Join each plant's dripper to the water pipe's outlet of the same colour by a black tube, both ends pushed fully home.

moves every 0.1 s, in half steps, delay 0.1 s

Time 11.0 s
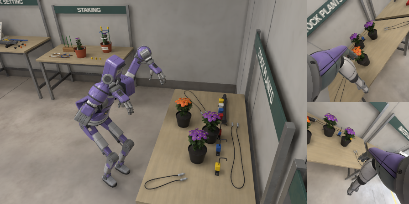C533 R441721575500600500579500439096t515488623i521606624m504606625r487607622e375724563 L493720665500600500421500561096t515512623i521394624m504394625r487393622e461699749

hold
R500496500 L500496500
R499486502e499488502 L499486502e495486502
R499474502e498476503 L497474501e492472502
R497462501e497464505 L497464501e489460503
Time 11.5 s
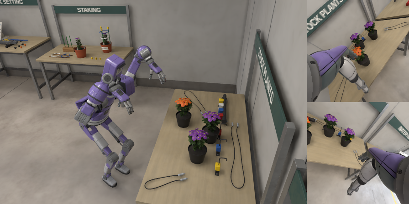C533 R441719575500600500579500439096t515488623i521606624m504606625r487607622e376723563 L493718665500600500421500561096t515512623i521394624m504394625r487393622e461698749

R497454501e499460506 L499456502e488454500
R500446500e502454508 L500446500e489450499
R500448500498500499500e501454507 L500446500498500499500e492452498
R500456500e499458506 L500454500e493456501
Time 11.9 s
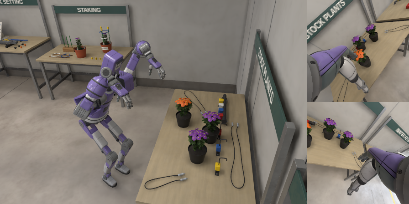C533 R441707576500600500579500439096t515488623i521606624m504606625r487607622e376712565 L493706665500600499421501561096t515512623i521394624m504394625r487393622e458686749

R500458500e500460504 L500458500e493456501
R502458501e500460504 L500458500e494454499
R500456500e499458506 L500458500e494454499
R500456500e497458505 L500458500e494456499
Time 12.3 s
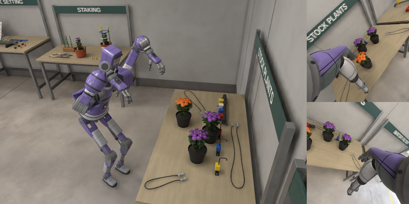C533 R441698576501600500579499439096t515488623i521606624m504606625r487607622e375703566 L493697665501600499421501561096t515512623i521394624m504394625r487393622e457677749

R500456500e497458505 L500456500e494456499
R500458500e500460504 L500458500e494458499
R500458500e499460506 L500456500e494458499
R500462500e496462503 L500462500e496460500
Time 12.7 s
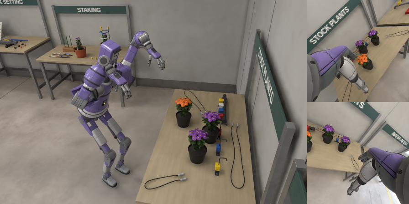C533 R441690576501600500579499439096t515488623i521606624m504606625r487607622e375696567 L493689665500600499421501561096t515512623i521394624m504394625r487393622e456670748

R500462500e495462504 L500462500e496458500
R500460500e497460505 L500460500e496458500
R500458500e497458505 L500458500e496456500
R500462500e495460504 L500462500e496456500
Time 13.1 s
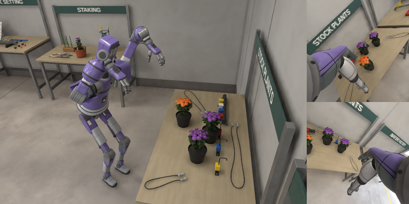C533 R441680576501600500579499439096t515488623i521606624m504606625r487607622e375685569 L492679665500600499421501561096t515512623i521394624m504394625r487393622e454658748

R503468499e494464503 L503468499e496456500
R503478499e493470501 L504476497e498458503
R504492497502500501500 L504490497502500501500
L501500498
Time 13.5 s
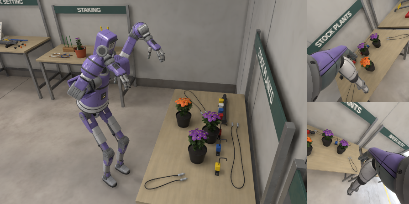C533 R441675576501600500579500439096t515488623i521606624m504606625r487607622e373679569 L493674665500600499421501561096t515512623i521394624m504394625r487393622e454650748

L500504500
hold
hold
hold
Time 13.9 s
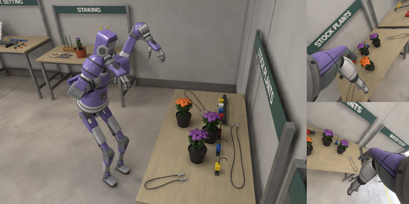C533 R441676575500600501579500439096t515488623i521606624m504606625r487607622e374680569 L493675665500600500421500561096t515512623i521394624m504394625r487393622e454651748

R500500500
Ri501500500r500489501
Ri502500500m501500500r500458494
Ri502500500m502500500r502437467
Rr503449447
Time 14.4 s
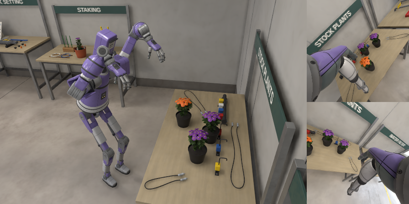C533 R442676575500600500579500439096t515488623i522605624m504606625r487577620e374680569 L493675665500600500421500561096t515512623i521394624m504394625r487393622e454651748

Rr502477457
Rr501496479
Rr500499493
Ri501498501r500500495
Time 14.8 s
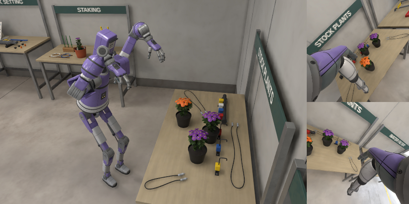C533 R441676575500600500579500439096t515488623i523606624m506606625r490539570e374680569 L493675665500600500421500561096t515512623i521394624m504394625r487393622e454651748

R501510494500502500500t500506501i501491501m500494500
R506530485500506500500t500511501i500486501m500488500r500501498e481504494
R511554469500512500500t500511501i500488500m500488500e465508489
R511572456501516498500t500512500i500490500m500488500e457514487
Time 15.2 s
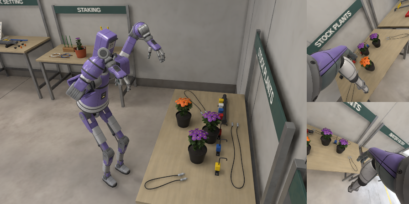C533 R443682572500600500576500435081t515498624i524592626m506596625r490540566e370681568 L493675665500600500421500561096t515512623i521394624m504394625r487393622e454650748

R512586450503518499500t500513500i500489500m500488500e460526485
R511594449503518499500t500513500i500488500m500488500e470536483
R510598450501518498500t500513500i500489500m500488500e479542484
R508596449501520498500t500511500i500488500m501488500
